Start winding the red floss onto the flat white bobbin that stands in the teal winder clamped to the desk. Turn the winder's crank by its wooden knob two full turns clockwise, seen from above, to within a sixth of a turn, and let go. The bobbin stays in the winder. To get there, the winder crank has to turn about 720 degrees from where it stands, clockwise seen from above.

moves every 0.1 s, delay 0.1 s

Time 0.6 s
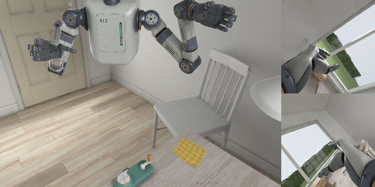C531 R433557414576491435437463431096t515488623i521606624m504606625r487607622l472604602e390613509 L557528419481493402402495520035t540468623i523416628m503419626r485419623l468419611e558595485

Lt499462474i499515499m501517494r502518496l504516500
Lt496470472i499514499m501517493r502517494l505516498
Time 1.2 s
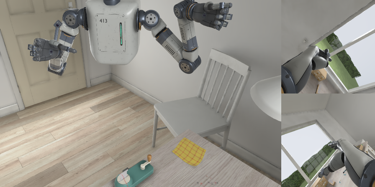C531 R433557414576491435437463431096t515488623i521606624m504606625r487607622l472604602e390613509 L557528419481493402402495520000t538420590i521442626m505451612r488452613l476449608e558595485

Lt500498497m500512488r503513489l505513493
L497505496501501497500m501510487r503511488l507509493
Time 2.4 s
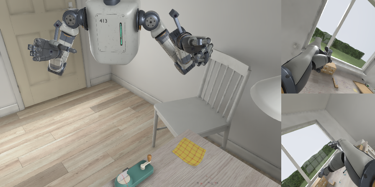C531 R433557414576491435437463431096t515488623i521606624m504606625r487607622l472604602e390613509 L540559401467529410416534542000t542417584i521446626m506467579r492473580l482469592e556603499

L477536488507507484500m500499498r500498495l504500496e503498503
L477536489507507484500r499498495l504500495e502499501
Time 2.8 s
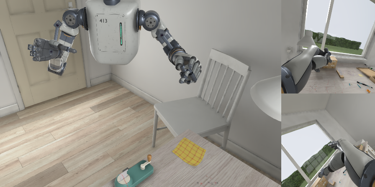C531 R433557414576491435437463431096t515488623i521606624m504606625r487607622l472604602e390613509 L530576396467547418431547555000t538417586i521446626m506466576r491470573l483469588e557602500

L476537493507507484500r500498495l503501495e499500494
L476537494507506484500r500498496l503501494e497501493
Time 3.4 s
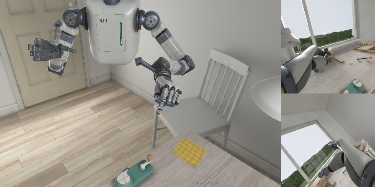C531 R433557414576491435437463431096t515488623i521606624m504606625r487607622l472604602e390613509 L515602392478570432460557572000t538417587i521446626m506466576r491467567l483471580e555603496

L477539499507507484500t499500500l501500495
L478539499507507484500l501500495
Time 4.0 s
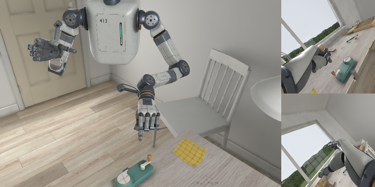C531 R433557414576491435437463431096t515488623i521606624m504606625r487607622l472604602e390613509 L502628392497584447492553584000t538418587i521446626m506466576r491467567l482471571e548606490

L496514500502502495500t498499500l501498496
L498507500501501497500l501498496
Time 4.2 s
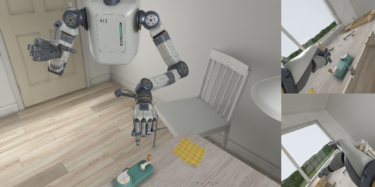C531 R433557414576491435437463431096t515488623i521606624m504606625r487607622l472604602e390613509 L501632391500586449497551586000t538417587i521446626m506466576r491467567l482470569e546607488

Ll501498496
Ll500498496
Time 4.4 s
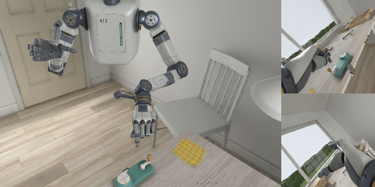C531 R433557414576491435437463431096t515488623i521606624m504606625r487607622l472604602e390613509 L500633391501586449498551586000t537417587i521446626m506466576r491467567l481469567e545607488

Ll500498496
Ll500498496
L503507499l500498497
L508517497
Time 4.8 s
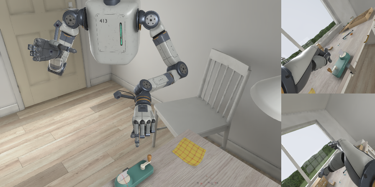C531 R433557414576491435437463431096t515488623i521606624m504606625r487607622l472604602e390613509 L500633391501586449498551586000t537417587i521446626m506466576r491467567l480467562e545607488

L509523497
L509524499
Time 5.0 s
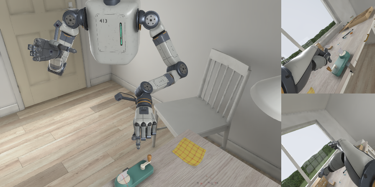C531 R433557414576491435437463431096t515488623i521606624m504606625r487607622l472604602e390613509 L502637391501586450498550586000t537417587i521446626m506466576r491467567l480466561e545608489

L509520501l501500500
L512513500
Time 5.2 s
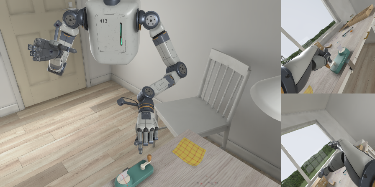C531 R433557414576491435437463431096t515488623i521606624m504606625r487607622l472604602e390613509 L504642390501586450498550586000t537417587i521446626m506466576r491467567l480466561e544608490

L514507498
L516502494
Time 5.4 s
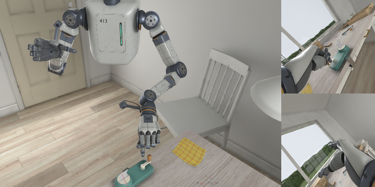C531 R433557414576491435437463431096t515488623i521606624m504606625r487607622l472604602e390613509 L506645391501586449498551586000t537417587i521446626m506466576r491467567l481466561e545609492

L515500489
L513500483
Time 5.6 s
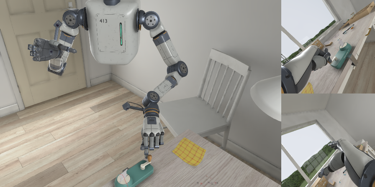C531 R433557414576491435437463431096t515488623i521606624m504606625r487607622l472604602e390613509 L510646390501586449498551586000t537417587i521446626m506466576r491467567l481466561e546608492

L508500480
L501499479
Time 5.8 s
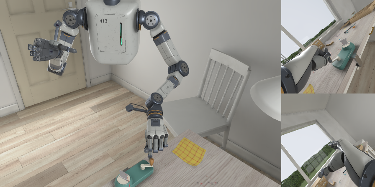C531 R433557414576491435437463431096t515488623i521606624m504606625r487607622l472604602e390613509 L513646386501586449498551586000t537417587i521446626m506466576r491467567l481466561e547607489

L495499479e491497481
L489499482
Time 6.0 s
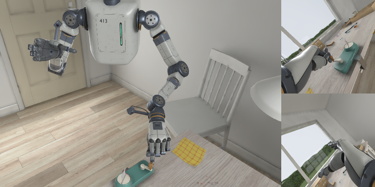C531 R433557414576491435437463431096t515488623i521606624m504606625r487607622l472604602e390613509 L514646381501586450498550586000t537417587i521446626m506466576r491467567l481466561e545606486

L484500486
L480500491
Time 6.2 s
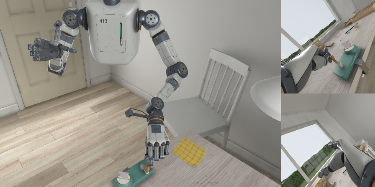C531 R433557414576491435437463431096t515488623i521606624m504606625r487607622l472604602e390613509 L512646377501586450498550586000t537417587i521446626m506466576r491467567l481466561e543606481

L478500498
L478500504
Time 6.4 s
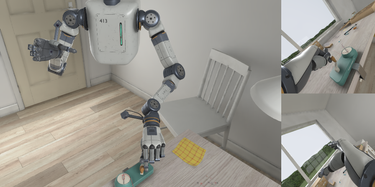C531 R433557414576491435437463431096t515488623i521606624m504606625r487607622l472604602e390613509 L507646375501586450498550586000t537417587i521446626m506466576r491467567l481466561e539606479

L481500511
L485500515
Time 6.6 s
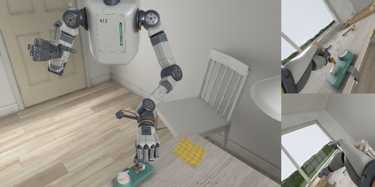C531 R433557414576491435437463431096t515488623i521606624m504606625r487607622l472604602e390613509 L502646375501586450498550586000t537417587i521446626m506466576r491467567l481466561e536608479

L490500519
L497500521
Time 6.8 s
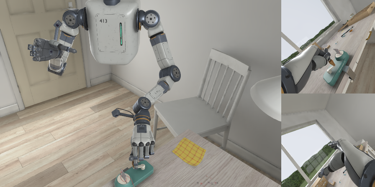C531 R433557414576491435437463431096t515488623i521606624m504606625r487607622l472604602e390613509 L499646379501586449498551586000t537417587i521446626m506466576r491467567l481466561e535609481

L504500521e513500515
L509501520
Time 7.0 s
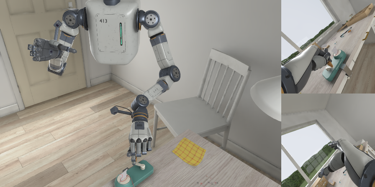C531 R433557414576491435437463431096t515488623i521606624m504606625r487607622l472604602e390613509 L498646383501586449498551586000t537417587i521446626m506466576r491467567l481466561e536610484

L515501516
L520500510
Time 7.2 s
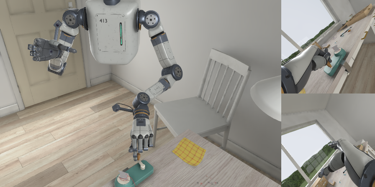C531 R433557414576491435437463431096t515488623i521606624m504606625r487607622l472604602e390613509 L499646388501586449498551586000t537417587i521446626m506466576r491467567l481466561e540610488

L521500504
L522500497
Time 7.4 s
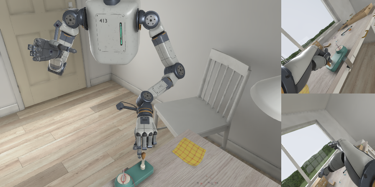C531 R433557414576491435437463431096t515488623i521606624m504606625r487607622l472604602e390613509 L504646390501586449498551586000t537417587i521446626m506466576r491467567l481466561e543609491

L520500491
L517500485
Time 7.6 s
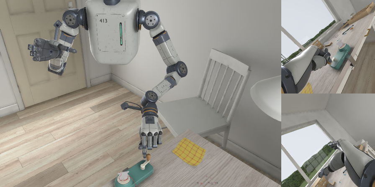C531 R433557414576491435437463431096t515488623i521606624m504606625r487607622l472604602e390613509 L508646390501586449498551586000t537417587i521446626m506466576r491467567l481466561e546608491

L511500481
L505500479
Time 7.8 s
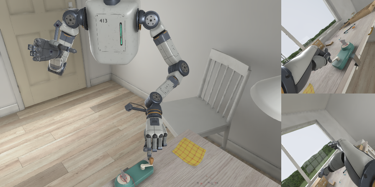C531 R433557414576491435437463431096t515488623i521606624m504606625r487607622l472604602e390613509 L512646387501586449498551586000t537417587i521446626m506466576r491467567l481466561e547606490

L497500479
L491500480
